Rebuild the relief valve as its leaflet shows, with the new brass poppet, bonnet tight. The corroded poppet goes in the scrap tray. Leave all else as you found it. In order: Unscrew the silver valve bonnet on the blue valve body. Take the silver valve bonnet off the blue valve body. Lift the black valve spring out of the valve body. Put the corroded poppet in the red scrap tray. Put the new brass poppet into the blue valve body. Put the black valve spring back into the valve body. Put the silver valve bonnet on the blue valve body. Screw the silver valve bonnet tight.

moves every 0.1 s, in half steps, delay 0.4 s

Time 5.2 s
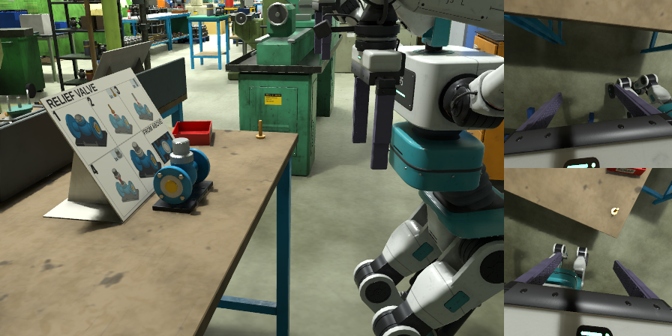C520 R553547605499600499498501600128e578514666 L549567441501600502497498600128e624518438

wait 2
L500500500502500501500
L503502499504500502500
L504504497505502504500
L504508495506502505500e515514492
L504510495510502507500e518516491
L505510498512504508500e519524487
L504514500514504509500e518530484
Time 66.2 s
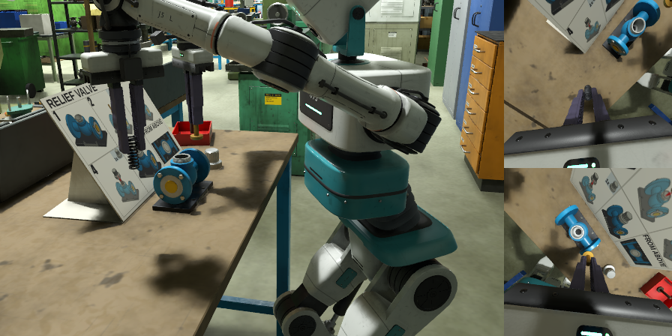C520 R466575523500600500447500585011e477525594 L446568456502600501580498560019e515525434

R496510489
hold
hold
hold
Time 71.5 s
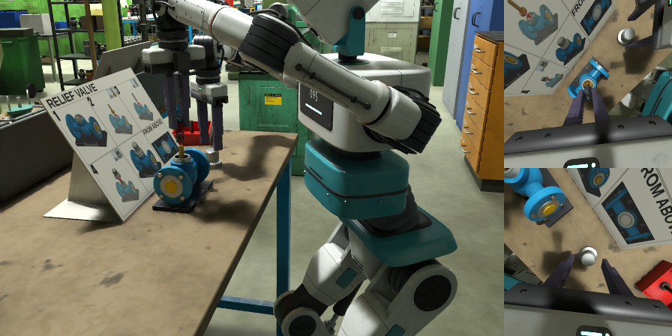C520 R473602563500600499446501584068e489545635 L459574512502600501580498559019e509522456

R500530500e500512504 L500504500
R502516501e501506503
hold
hold
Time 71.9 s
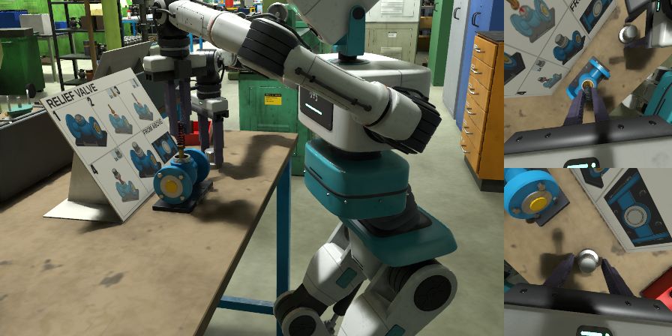C520 R473614564500600499446501584068e490548636 L459578512502600501580498560019e509523454

R500500500500500500460
R500500500500500500460
R500500500500500500460
R501500498500500500460
R500500500500500500490
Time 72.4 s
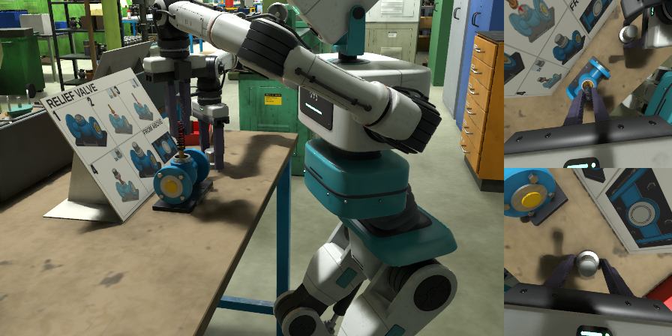C520 R473615564500600499446501584068e490549636 L459578512502600501580498560019e509523454

R500500500500500500490
R500500500500500500490
hold
hold
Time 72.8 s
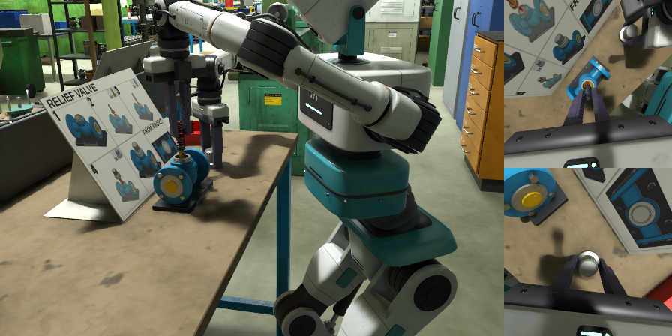C520 R473615564500600499446501584052e490549636 L459578512502600501580498560019e509523454

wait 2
R500478500 L500516500
R501454498 L501532498
R499430493 L502540496
R497416488 L501538498
R497416483 L500532500
R497426483 L500522500
R496444485e494470480 L500510500
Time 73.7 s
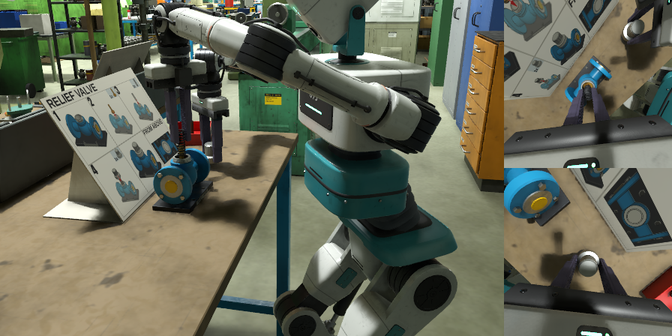C520 R473604563500600498446501584052e490546635 L460585511502600501580498559019e508526452

R496464489e498476486 L500502500500500500519
R498482495
hold
hold
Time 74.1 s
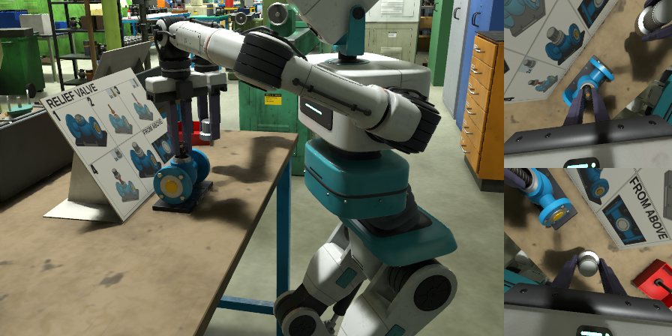C520 R472589560500600499446501584052e488539630 L460588511502600501580498560019e507528451

hold
hold
R497492479 L502474501e506484505
R491486454 L502448496500500500522e512472508
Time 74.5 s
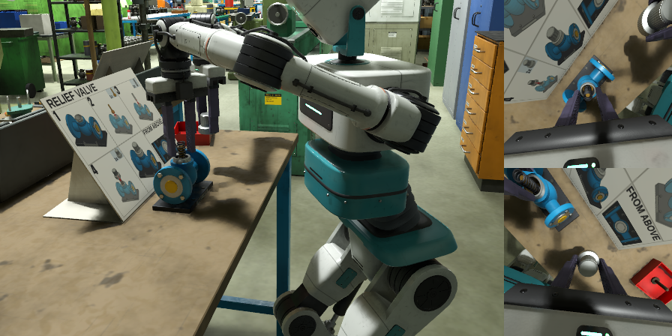C520 R472588559500600499446501584052e488538630 L459589511502600501580498560038e507528451

R487478430 L496436471
R483472415 L487440443
R477472407 L478458419
R474472406 L475476402
R474474406e483474410 L474486395e517502450
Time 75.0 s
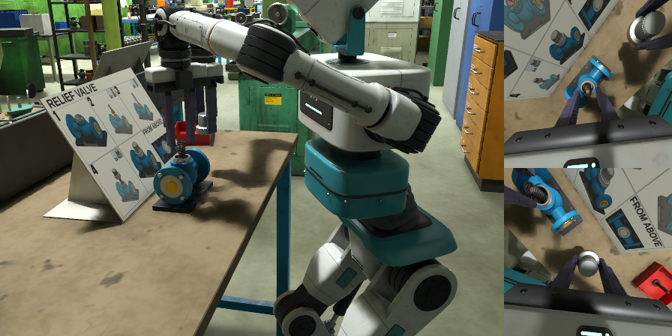C520 R470586550501600499446501584052e483534621 L459579509502600501580498559044e509524451

R475474408e491474412 L475486393e519500456
R479478417 L476484396e516502461
R481486427 L475488398e510506469
R485500447 L475492402e509506476
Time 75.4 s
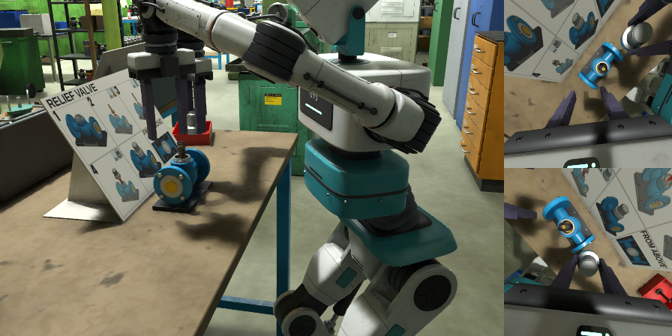C520 R464579527501600499446501584052e477529601 L453572486502600501580498560060e512524442

R491512467 L478492410
R496510485 L483492432
L488496455
L494498480
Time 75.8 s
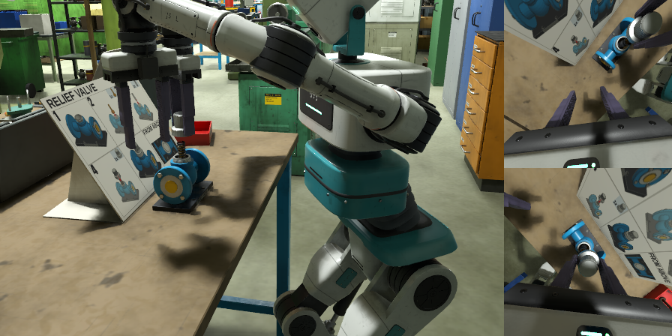C520 R461578513501600499446501584052e476526584 L448570464502600501580497559060e515525435

L498498495
hold
hold
hold
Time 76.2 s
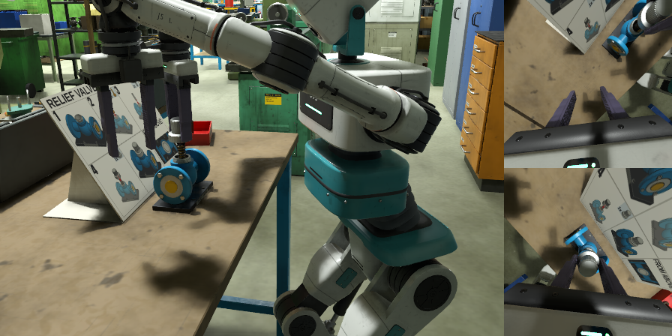C520 R461579512500600499446501584052e476527583 L446569455502600501580498560060e515526433

hold
hold
L501500503
hold
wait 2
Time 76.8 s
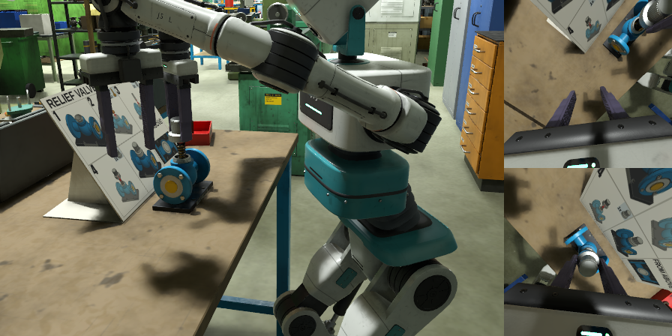C520 R461579512500600499446501584052e476527583 L446569455502600501580498560060e515526434

R501506498
R501516498
R501524498
R500528500
R500532500
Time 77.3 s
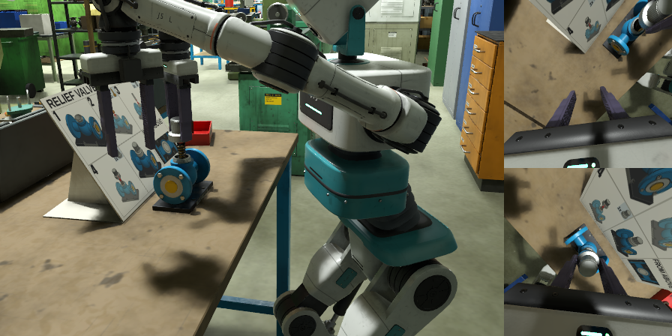C520 R461580512500600499446501584052e476527583 L446569456502600501580498560060e515525434

R500532500
R500526500
R502518501500506500500
R502508501500534500500
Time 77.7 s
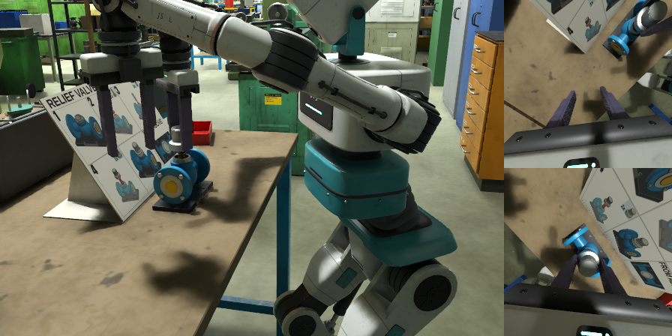C520 R461586512500600499446501584052e474530584 L446569456502600501580498560060e515526433

R502502501500566500500
R502502501500590500500e507482499
R503502499500602500500
R503502499500606500500
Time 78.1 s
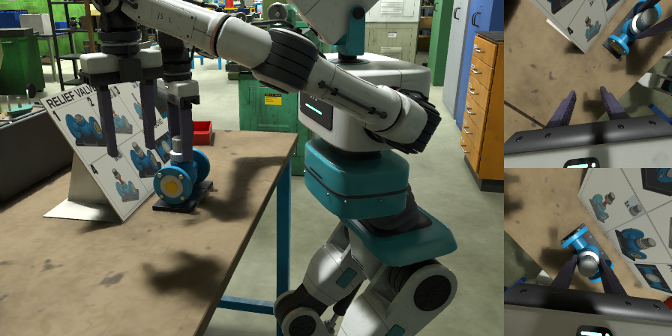C520 R461590511500600498455501589052e474531584 L446569455502600501580498560060e515525433

R501502498498608499500e510480498
R501502498498608499500
R500502500498608499500
R500502500498606499500e512478499
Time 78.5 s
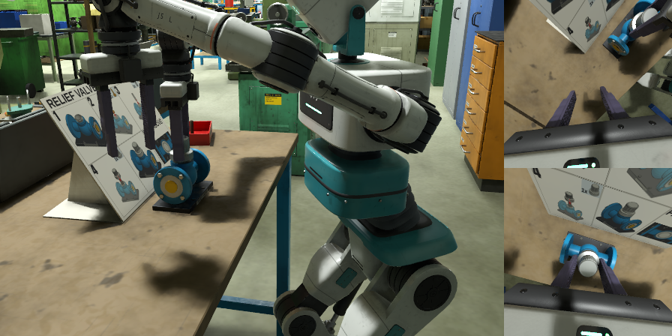C520 R461590510499600499536501593052e475528584 L446569456502600501580498560060e515525433

R502502501500606500500
R500502500500608500500
R500502500500608500500e515476496
R500502500500606500500
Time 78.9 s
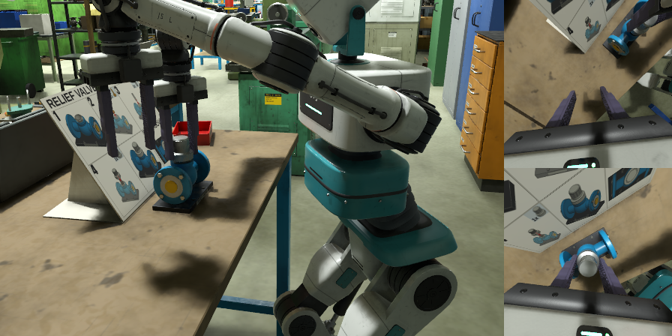C520 R461590510498600500593501537052e478523583 L446569456502600501580498560060e515526434

R499502502500606500500
R499502502500608500500e518474495
R499502502500608500500
R499502502500606500500
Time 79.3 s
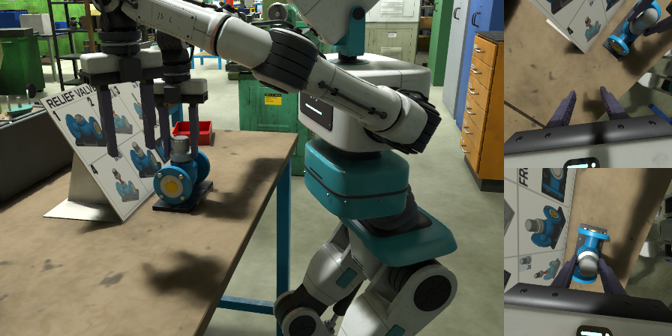C520 R460590509499600501591501458052e481518582 L446569456502600501580498560060e515526434

R500502500500606500500e522474491
R501502503500606500500
R501500503500608500500
R501500503500608500500
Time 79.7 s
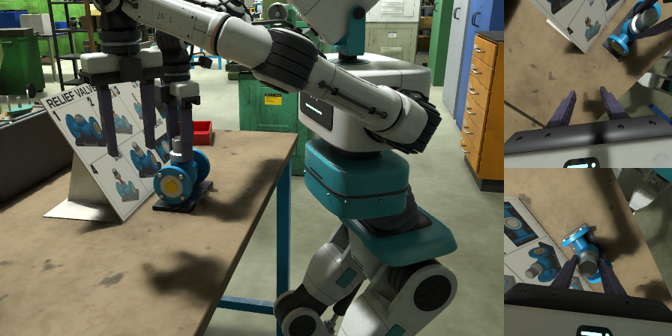C520 R459590510500600501532501405052e485513580 L446569456502600501580498560060e515526434

R501500503500606500500
R502500501500606500500e513488495
R504500502500602500500e502498501
R502500501500584500500
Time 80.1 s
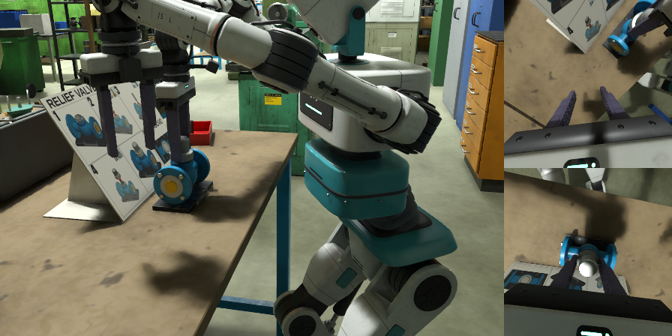C520 R459590510501600501461501408052e490507578 L446569455502600501580498560060e515526434

R502500501500560500500
R502500501500532500500
hold
hold
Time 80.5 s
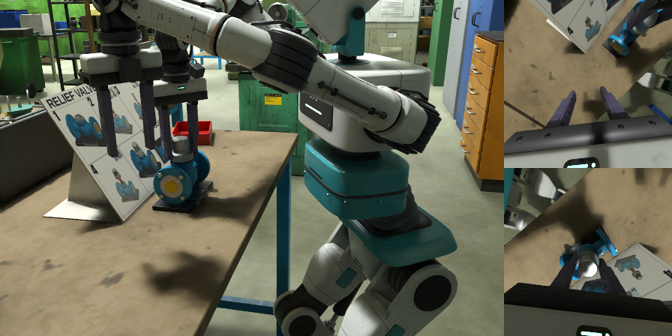C520 R459590511502600500409501458052e492505577 L446569456502600501580498560060e515526434

R502502501500500500514
R502502501500500500512
hold
hold
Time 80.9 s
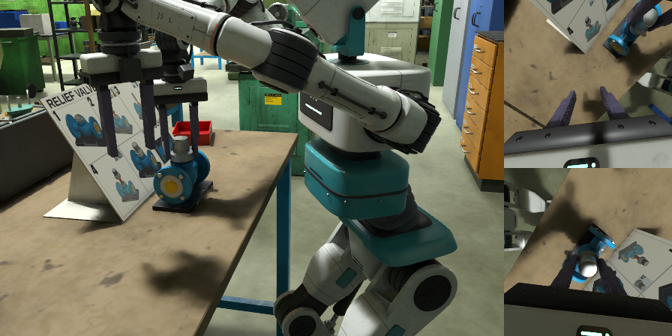C520 R459590511501600500404501472052e493504576 L446569456502600501580498560060e515526434

hold
hold
R498500499500494500500
R500500500500464500500
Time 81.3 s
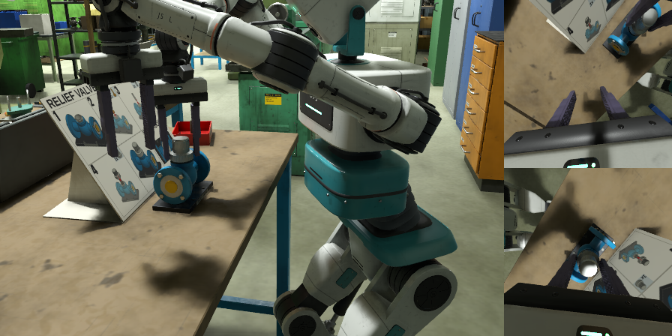C520 R460591511502600500404502472064e493504576 L446569456502600501580498560060e515526434

R500498500500432500500
R500500500500410500500
R498500499499400502500
R500500500500396500500
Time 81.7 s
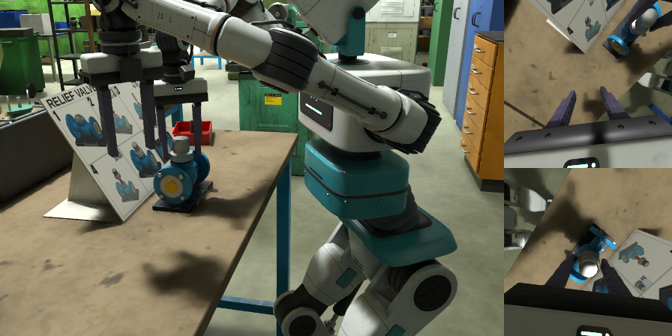C520 R459591511502600500408501461064e492505577 L446569456502600501580498560060e515526434

R500500500500394500500
R498500499500392500500
R500500500500392500500e482522509
R500500500500394500500
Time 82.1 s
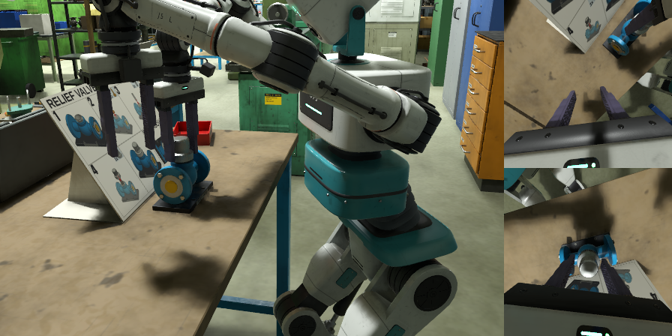C520 R459590511501600501458501409064e486511580 L446569456502600501580498560060e515526434

R500500500500394500500
R500500500500394500500
R500498500500394500500
R500498500500394500500e489520506
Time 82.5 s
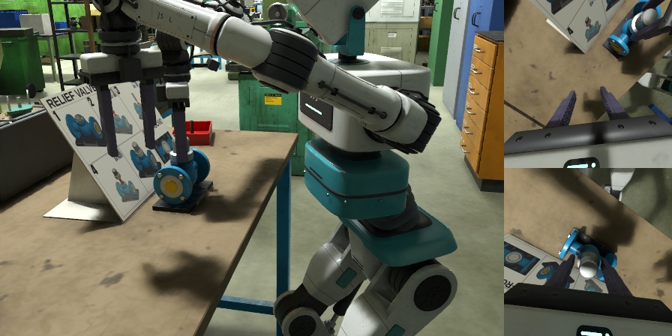C520 R460590510500600502547501412064e482516582 L446569456502600501580498560060e515525434

R500500500500394500500
R503500499500394500500
R501500498500394500500
R500500500500394500500e491518500
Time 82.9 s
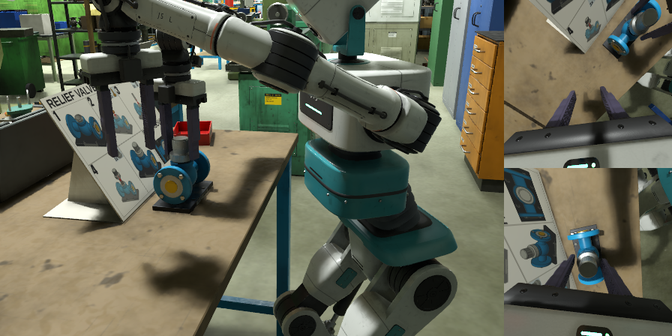C520 R460590510499600501596502473064e478521584 L446569456502600501580498560060e515526433

R500500500500394500500
R500500500500394500500
R501502498501394498500
R500502500500394500500e493514497
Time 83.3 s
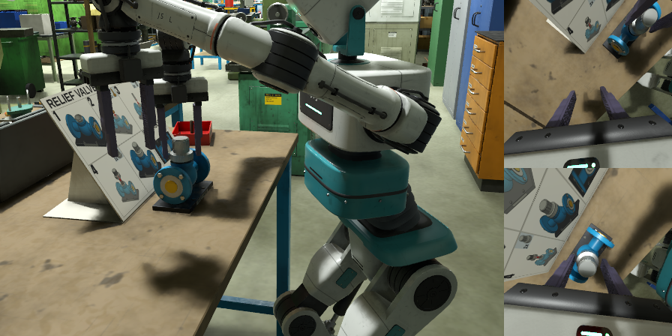C520 R461590510498600499586502551064e476526584 L446569456502600501580498560060e515526434

R500500500500392500500
R499500502500392500500
R500500500500398500500
R500500500502416501500
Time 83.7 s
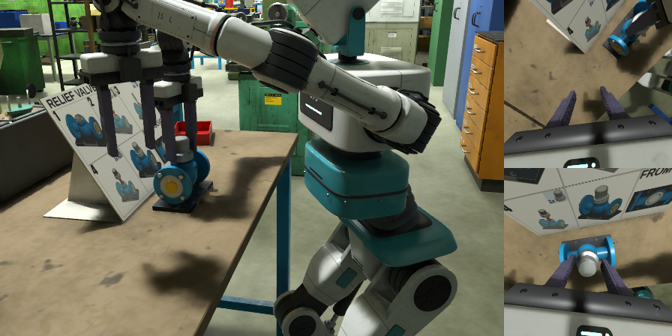C520 R461590511499600498522502598064e474531584 L446569456502600501580498560060e515526434

R500500500502438501460
R499500497500466500460
R500500500500490500460
R500500500500500500460
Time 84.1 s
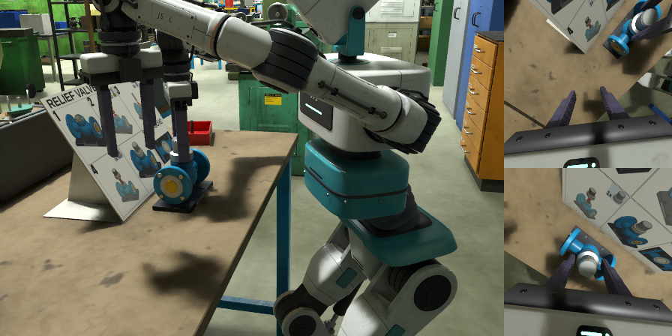C520 R461590511500600499454501589064e472535584 L446569456502600501580498560060e515526434

R500500500500500500490
R500500500500500500490
R500500500500502500490
hold
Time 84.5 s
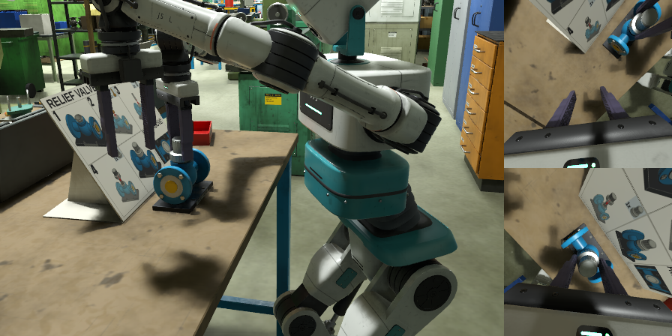C520 R460590511500600499445501584054e472535583 L446569456502600501580498560060e515526434

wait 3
R502500501500534500500e505488504
R502500501500570500500
R502500501500590500500
R502500501500600500500
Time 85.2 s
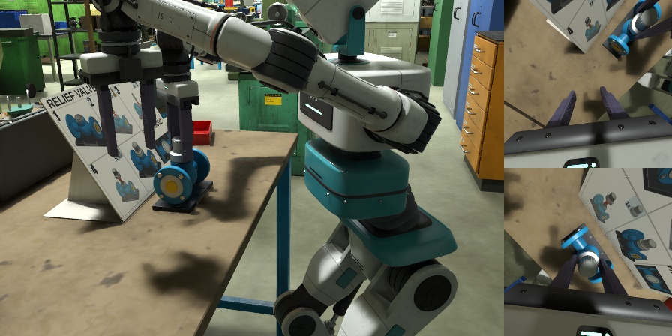C520 R460590511500600499449501586054e472535583 L446569456502600501580498560060e515526434

R500500500500606500500
R500500500500608500500e509478500
R502500501500608500500
R502500501500606500500
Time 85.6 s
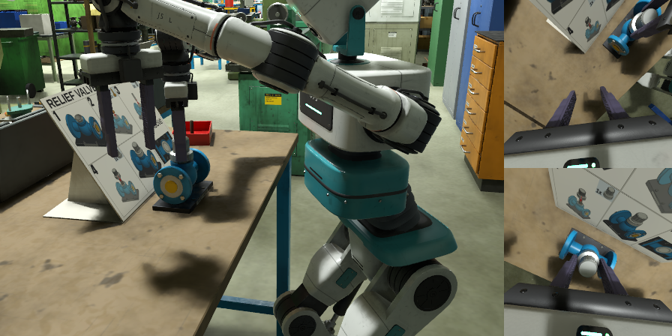C520 R461590511500600499507501600054e473532584 L446569456502600501580498560060e515526434

R502500501500606500500
R502500501500606500500e512476499
R502500501500608500500
R502500501500608500500
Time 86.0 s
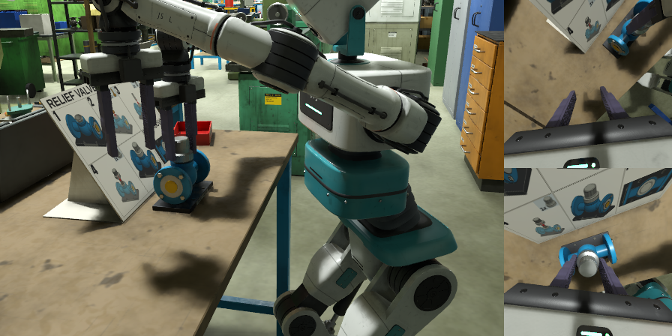C520 R461590510499600499577501563054e475528584 L446569456502600501580498560060e515526434

R502500501500606500500
R502500501500606500500e515474496
R502500501500606500500
R502500501500608500500
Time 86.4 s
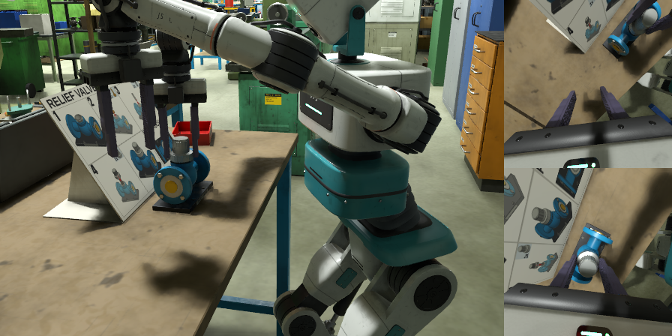C520 R460590509499600501597501477054e477523584 L446569456502600501580498560060e515526434

R502500501500608500500
R502500501500606500500e519472493
R502500501500606500500
R502500501500606500500
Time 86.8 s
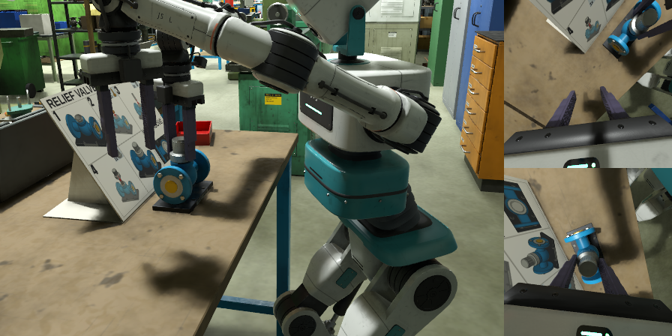C520 R460590509499600501558501419054e481518583 L446569456502600501580498560060e515526434

R502500501500606500500
R503500499500608500500e526472488
R503500499500608500500
R503500499500602500500
